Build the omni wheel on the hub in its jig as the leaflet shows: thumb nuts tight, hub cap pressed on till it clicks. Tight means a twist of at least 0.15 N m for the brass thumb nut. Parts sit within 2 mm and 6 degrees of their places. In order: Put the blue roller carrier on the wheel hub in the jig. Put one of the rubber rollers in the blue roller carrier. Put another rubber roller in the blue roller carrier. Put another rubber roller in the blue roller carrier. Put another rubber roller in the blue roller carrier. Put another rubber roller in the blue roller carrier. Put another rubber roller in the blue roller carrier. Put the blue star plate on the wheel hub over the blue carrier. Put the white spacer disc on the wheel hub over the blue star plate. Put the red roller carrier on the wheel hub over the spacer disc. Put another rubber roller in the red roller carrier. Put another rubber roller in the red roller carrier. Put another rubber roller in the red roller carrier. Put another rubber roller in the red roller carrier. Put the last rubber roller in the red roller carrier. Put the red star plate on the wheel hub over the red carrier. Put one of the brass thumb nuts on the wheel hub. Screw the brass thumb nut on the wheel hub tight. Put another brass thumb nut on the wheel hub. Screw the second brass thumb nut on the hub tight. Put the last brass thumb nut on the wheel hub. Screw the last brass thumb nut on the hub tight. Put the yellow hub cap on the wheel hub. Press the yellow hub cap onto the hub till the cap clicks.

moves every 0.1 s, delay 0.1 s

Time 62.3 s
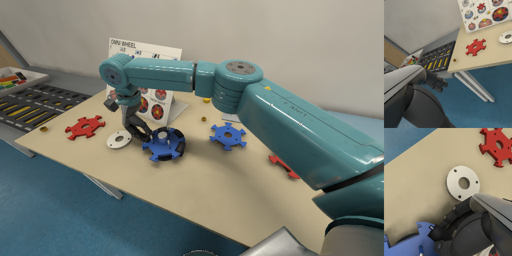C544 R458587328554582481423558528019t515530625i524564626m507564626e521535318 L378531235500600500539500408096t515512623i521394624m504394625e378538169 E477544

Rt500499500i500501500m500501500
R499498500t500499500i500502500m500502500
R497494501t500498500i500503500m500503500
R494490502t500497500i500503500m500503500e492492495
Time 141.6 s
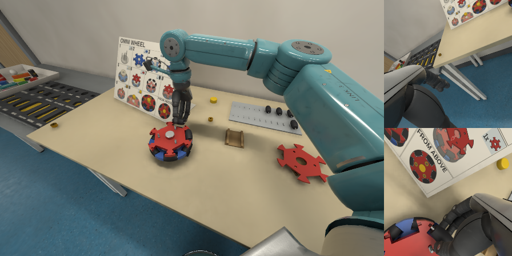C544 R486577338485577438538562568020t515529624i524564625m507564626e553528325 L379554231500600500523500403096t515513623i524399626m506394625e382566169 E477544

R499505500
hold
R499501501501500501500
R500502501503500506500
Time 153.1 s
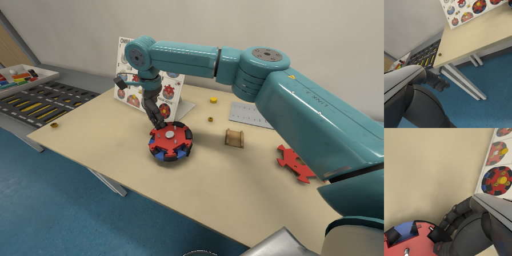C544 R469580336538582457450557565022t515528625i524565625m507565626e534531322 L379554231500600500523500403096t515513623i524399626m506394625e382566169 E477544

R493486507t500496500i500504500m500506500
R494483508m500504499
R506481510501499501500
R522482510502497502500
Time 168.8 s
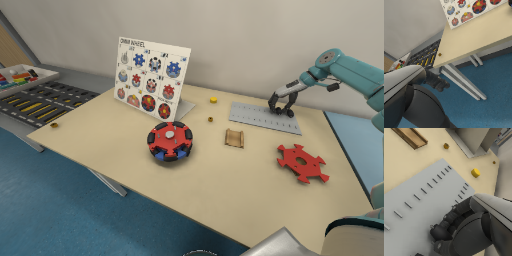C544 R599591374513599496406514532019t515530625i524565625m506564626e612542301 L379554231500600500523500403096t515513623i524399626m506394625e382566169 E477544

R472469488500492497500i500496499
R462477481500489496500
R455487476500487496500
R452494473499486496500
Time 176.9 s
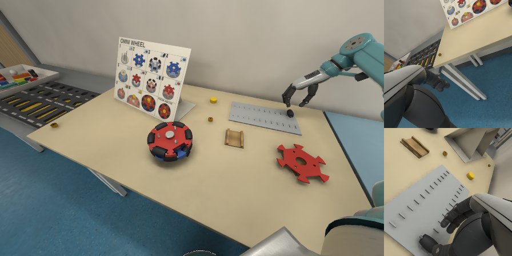C544 R609580370512599495406513532031t515524624i523570625m506569626e613539300 L379554231500600500523500403096t515513623i524399626m506394625e382566169 E477544

hold
hold
R500509500
R501519500501499499500
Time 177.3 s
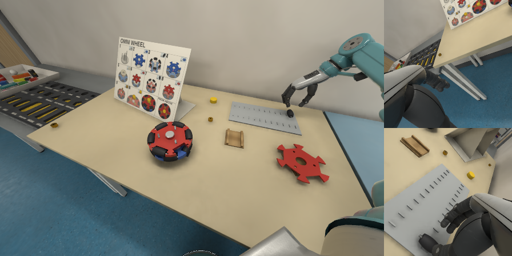C544 R609580370513599495406514532031t515524624i523570625m506569626e613539301 L379554231500600500523500403096t515513623i524399626m506394625e382566169 E477544

R502523500
R503520500
R502516499
R502512499
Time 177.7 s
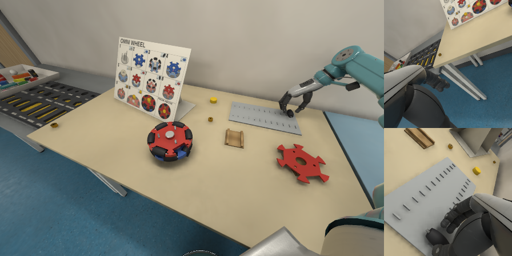C544 R610589370514599496406514531031t515524624i523570625m506569626e613541300 L379554231500600500523500403096t515513623i524399626m506394625e382566169 E477544

hold
hold
hold
Rt500505500i500495500m500494500
hold
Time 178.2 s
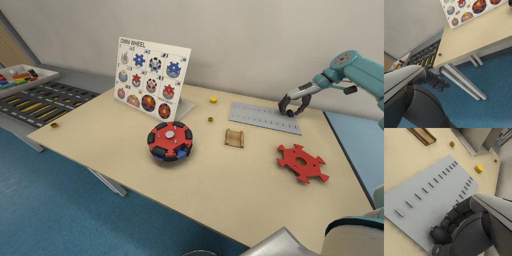C544 R610591370514599496406514531031t515524624i523570625m506569626e614542299 L379554231500600500523500403096t515513623i524399626m506394625e382566169 E477544

Rt500505500i500495500m500494500
Rt500504500i500495500m500495499
Rt500501500i500499500m500498499
R500501500t500504499i500499499m500498499
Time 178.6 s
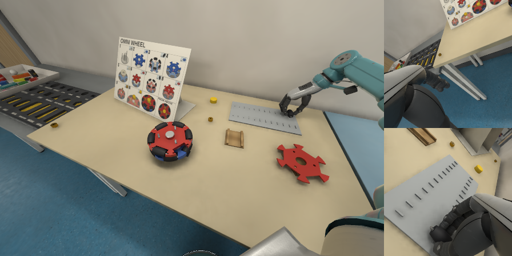C544 R610591370514599496406514531021t515528625i524564626m507563626e614542299 L379554231500600500523500403096t515513623i524399626m506394625e382566169 E477544

R499495501
R497484501t500506498i500498499m500497499
R489473497500496499500t500505499m500496499
R477469491500489498500i500497500
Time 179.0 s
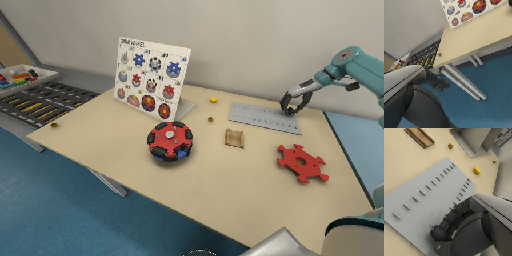C544 R609587370514599496406514530019t515529624i524564625m507563625e613542299 L379554231500600500523500403096t515513623i524399626m506394625e382566169 E477544

R466473484500483496500
R457484478500478495500
R453492473500475495500
R452496472501472495500
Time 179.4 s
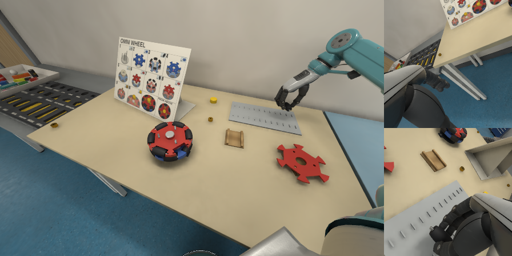C544 R595578363520598501402520505019t515528624i524563625m507562626e616540297 L379554231500600500523500403096t515513623i524399626m506394625e382566169 E477544

R451496472502471495500
R451496472502469495500
R451496471503467494500e495497507
R451497471504466495500e492495510
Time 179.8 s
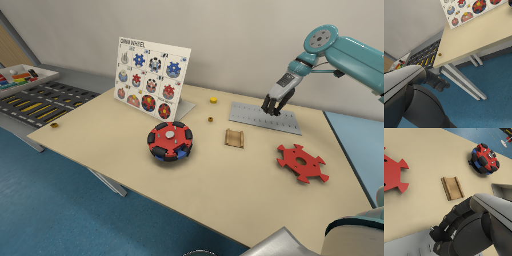C544 R575576352526596515411529466019t515528624i524563625m507562626e616540296 L379554231500600500523500403096t515513623i524399626m506394625e382566169 E477544

R451496471504466495500e489495513
R452496471505465496500
R453496471506465497500
R454496471506465498500
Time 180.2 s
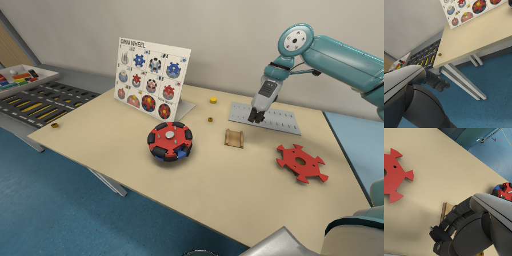C544 R555574340520592535440540431019t515528624i524563625m507562626e611538302 L379555231500600500523500403096t515513623i524399626m506394625e382566169 E477544

R454496472506465498500
R454496472507465499500e475491521
R454496472507466500500
R455496473506467501500
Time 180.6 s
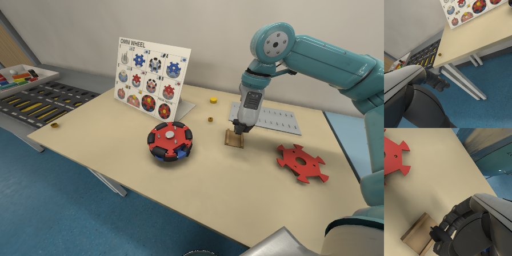C544 R535572329501587550481549415019t515528624i524563625m507562626e602536310 L379555231500600500523500403096t515513623i524399626m506394625e382566169 E477544

R455496474506469502500
R455496474506470503500
R455496474505471504500e463493517
R455497474504473504500e460492515
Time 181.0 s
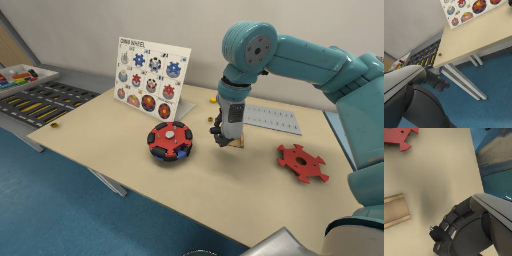C544 R515570318476582552517557420019t515528624i524563625m507562626e588533318 L379554231500600500523500403096t515513623i524399626m506394625e382566169 E477544

R455500477504476503500e458495514
R456505481503479503500e458498511
R463511490502484503500
R474517500501492502500
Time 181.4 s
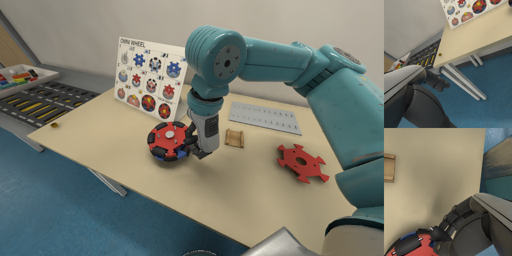C544 R498570309458578546538561431019t515528624i524563625m507562626e571531324 L379554231500600500523500403096t515513623i524399626m506394625e382566169 E477544

R485515506
R494508504
hold
Rt501506499m500497499
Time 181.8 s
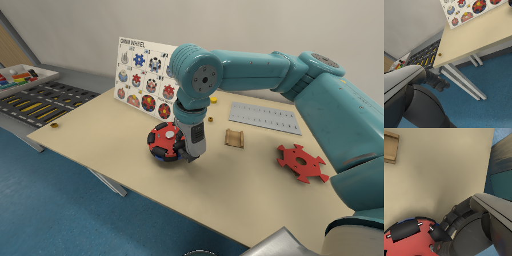C544 R490576310454577544542563434019t515528624i524563625m507562626e564534325 L379555231500600500523500403096t515513623i524399626m506394625e382566169 E477544

hold
R500501500500499500500
R500503499
R500505498500499500500
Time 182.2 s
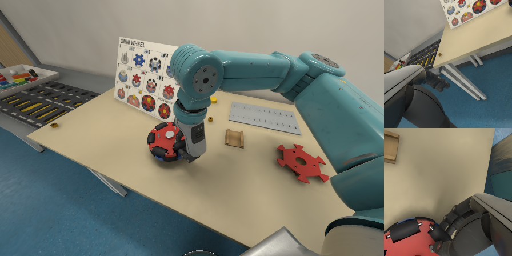C544 R491576310453577543542563435019t516529625i524563625m507562626e565534325 L379554231500600500523500403096t515513623i524399626m506394625e382566169 E477544

R500506499
R501505500
hold
R501501501
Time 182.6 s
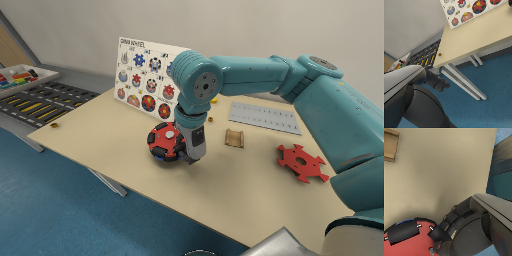C544 R491578309453577543543563435019t516529625i524563625m507562626e565535326 L379554231500600500523500403096t515513623i524399626m506394625e382566169 E477544

R500502500504500495500
R499503499508500490500
R498504498506500492500
R498505499
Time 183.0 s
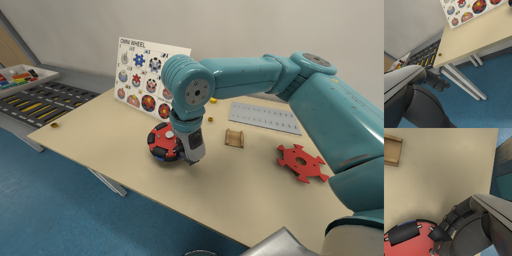C544 R491579309458577547547563438019t515529625i524563625m507562626e560534326 L379554231500600500523500403096t515513623i524399626m506394625e382566169 E477544

R500504500
hold
hold
hold
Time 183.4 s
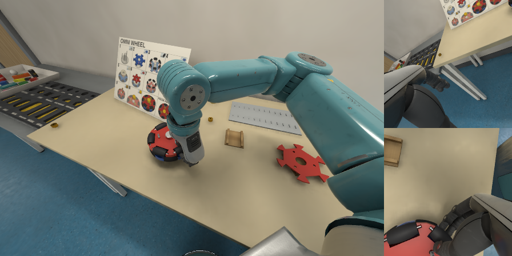C544 R491580309460578549549563439019t516529625i524563625m507562626e558534326 L379554231500600500523500403096t515513623i524399626m506394625e382566169 E477544

Rt500504499i500499500m499498500
R500499499t500501500m500499500
Rt500499500i500501500m500501500
R501498499t500498500i500501500
R503495497t500498500i500502500m500502500
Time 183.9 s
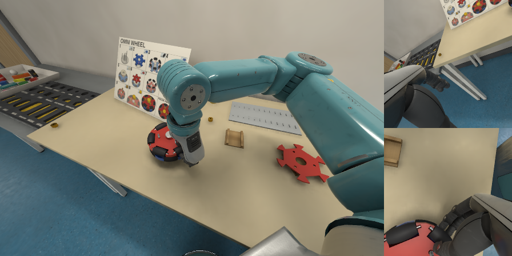C544 R491580309460578549549563439021t516528625i524563626m507563626e558534326 L379554231500600500523500403096t515513623i524399626m506394625e382566169 E477544

R504491495t500498500i500503500m500503500
R506487492t500495500i500506500m500507500
R507484491500501499500t500490500i500511500m500511500
R501479496496505497500t500486500i500514500m500515500
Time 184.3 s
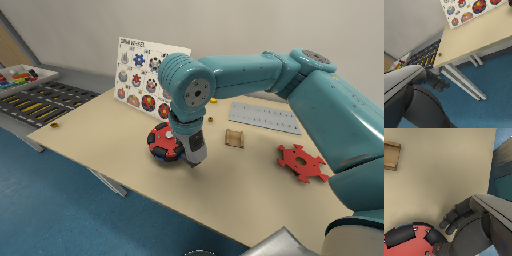C544 R492577307460578549549563439027t515525625i524567626m507567626e559532326 L379554231500600500523500403096t515513623i524399626m506394625e382566169 E477544

R491475505491510494500t500483500i500517500m500517500
R478478517486515491500t500482499i500517499m500518499
R469484527482518489500t500482499i500518499m500518499e465487496
R465488532481519490500t500483499i500517500m500518500e462487494
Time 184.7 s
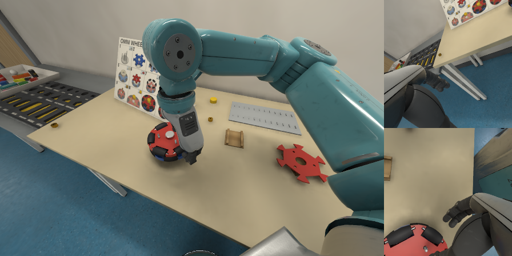C544 R491569307469584545546555430059t515510625i524583626m507584626e553527325 L379554231500600500523500403096t515513623i524399626m506394625e382566169 E477544

R466489533483519492500t500486499m499514500e462487491
R472491529486515495500i499505500e464491491
R478492523491510497500i499503499e470495491
R487496513495505499500e482498494
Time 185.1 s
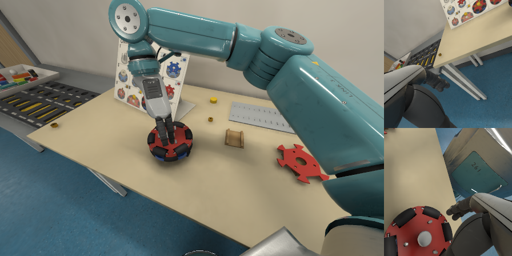C544 R478564319492596526530527409096t515490623i524603625m506604626e537522321 L379554231500600500523500403096t515513623i524399626m506394625e382566169 E477544

R495499505499502500500e494500498
Re501500500
hold
R500500500i501504499
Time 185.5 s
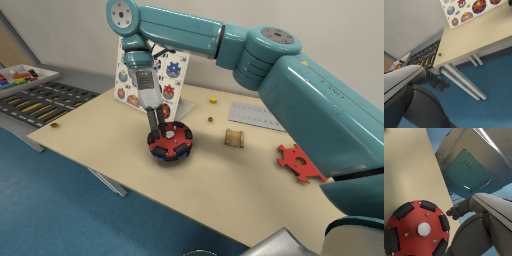C544 R474562323495598520524520405096t515488623i523602625m506606626e533522320 L379554231500600500523500403096t515513623i524399626m506394625e382566169 E477544

hold
hold
hold
hold
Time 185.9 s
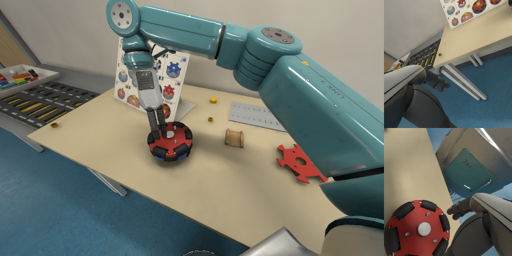C544 R474563323495598520524521405096t515488623i524606624m506606626e533522320 L379555231500600500523500403096t515513623i524399626m506394625e382566169 E477544

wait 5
R519503497499504500500
R539505494498508500500
R556507493498513500500e565504511
R562508492497516500500e572507506
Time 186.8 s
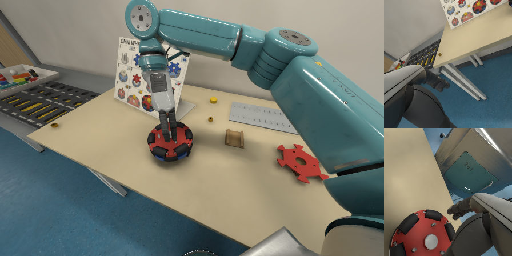C544 R484564322496598520517520403096t515488623i524606624m506606626e542523323 L379555231500600500523500403096t515513623i524399626m506394625e382566169 E477544

R565509490495519500500e576510499
R567510490494522500500e579511490
R568509490494524500500
R567509490495524500500
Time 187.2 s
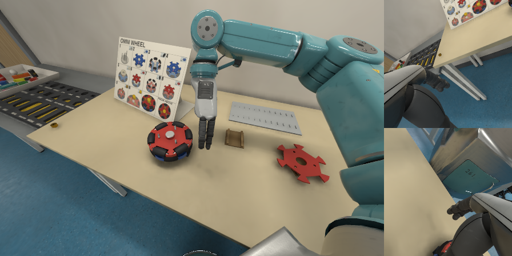C544 R511568318501599515488515402096t515488623i524606624m506606626e573526323 L379554231500600500523500403096t515513623i524399626m506394625e382566169 E477544

R567509491495525501500
R567509491494525501500
R568509491494525501500
R567510490495524502500
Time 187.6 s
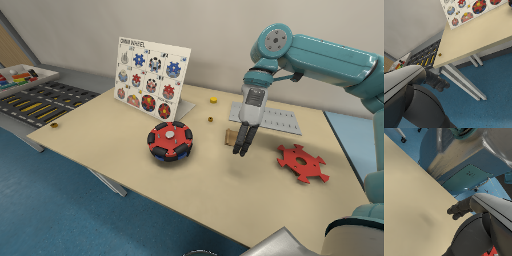C544 R539571314502600507455507411096t515488623i524606624m506606626e604534308 L379554231500600500523500403096t515513623i524399626m506394625e382566169 E477544

R567510490496523502500
R566509490497522502500
R564508491497520502500e527516439
R559508492497517502500e517515448
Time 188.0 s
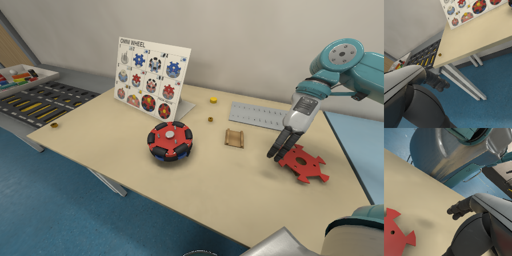C544 R566575310500600501428500431096t515488623i524606624m506606626e625541281 L379554231500600500523500403096t515513623i524399626m506394625e382566169 E477544

R550507493498512501500e510512460
R538505495499508500500
R521503497
R508501500500502499500
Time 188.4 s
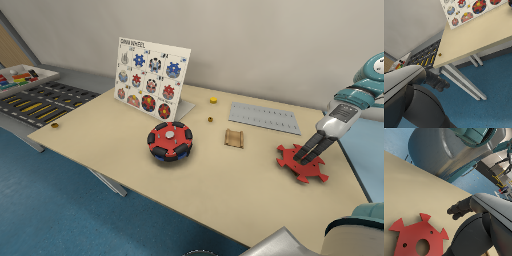C544 R585578308497600499418497443096t515488623i524606624m506606626e630547263 L379555231500600500523500403096t515513623i524399626m506394625e382566169 E477544

hold
R500500500500500500500
hold
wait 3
R500509501
